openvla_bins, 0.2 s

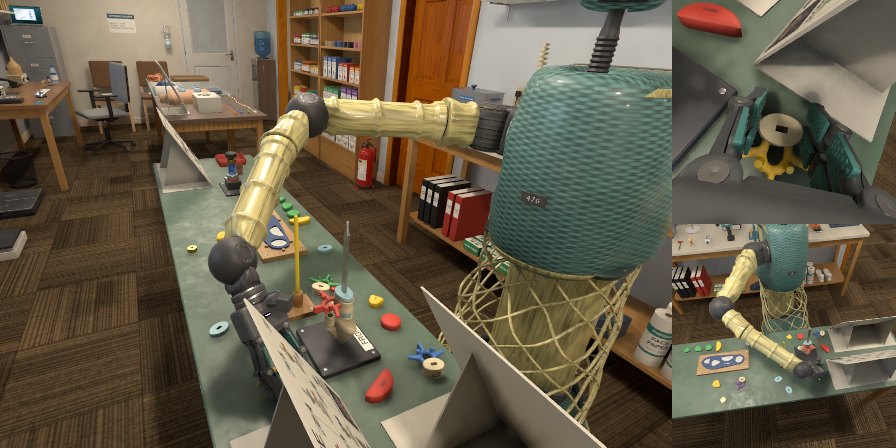R -85 273 679, 44 90 -6, -69 29 -66, 48. Base. Camera 1316, 3 -90 -44

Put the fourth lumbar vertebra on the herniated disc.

128 123 126 128 128 128 86 128 128 128
